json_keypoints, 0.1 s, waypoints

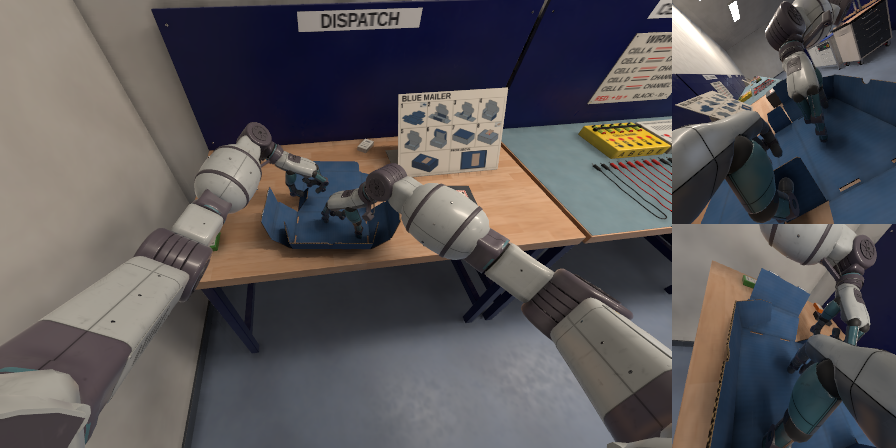R 675 17 21, 1 0 -100, 46 89 0, 71, tips 22 -5 153, 20 119 154, 9 55 91. L 794 128 50, 0 -21 -98, -6 98 -21, 23, tips 25 -28 135, 25 -87 135, 9 -54 93. Base. Camera 101 5 695, 65 3 -76, 5 -100 0
{"right": {"points": [674.6, 16.5, 140.6, 654.5, -24.1, 20.4, 696.1, 57.3, 20.7], "thumb": [21.6, -5.2, 153.0], "index": [19.5, 118.7, 154.3], "middle": [8.5, 54.5, 90.8]}, "left": {"points": [793.9, 153.3, 167.4, 792.9, 149.3, 45.6, 795.5, 107.5, 54.5], "thumb": [24.6, -27.5, 135.0], "index": [25.1, -87.1, 134.9], "middle": [8.8, -54.4, 92.7]}, "base": [0.0, 0.0, 0.000]}

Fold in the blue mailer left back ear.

{"right": {"points": [673.3, 14.7, 120.6, 652.7, -25.6, 0.6, 693.5, 55.1, 0.6], "thumb": [21.6, -3.4, 153.4], "index": [21.0, 118.7, 154.6], "middle": [8.6, 54.5, 90.9]}, "left": {"points": [805.6, 167.8, 167.8, 796.7, 183.1, 47.5, 798.9, 144.7, 48.6], "thumb": [23.6, -32.6, 132.8], "index": [25.1, -84.1, 134.9], "middle": [8.8, -54.4, 92.8]}, "base": [0.0, -0.2, -0.001]}
